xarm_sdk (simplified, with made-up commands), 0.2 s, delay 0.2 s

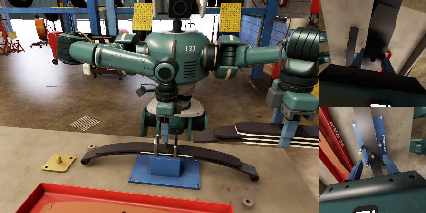R 382 2 169, 0 0 -100, -100 -2 0, 59. L 497 284 264, 0 0 -100, 100 2 0, 45. Base. Camera 934 64 540, -88 -13 -45, -15 99 0
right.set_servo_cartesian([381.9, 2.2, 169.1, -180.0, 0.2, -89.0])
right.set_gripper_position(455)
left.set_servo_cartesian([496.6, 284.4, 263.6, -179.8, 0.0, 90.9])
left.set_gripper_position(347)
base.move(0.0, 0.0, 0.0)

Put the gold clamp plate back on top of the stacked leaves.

right.set_servo_cartesian([383.7, -66.0, 191.2, -179.9, 0.1, -89.0])
right.set_gripper_position(277)
left.set_servo_cartesian([476.0, 235.0, 262.1, -179.8, 0.0, 90.5])
left.set_gripper_position(252)
base.move(-0.1, -0.2, 0.0)
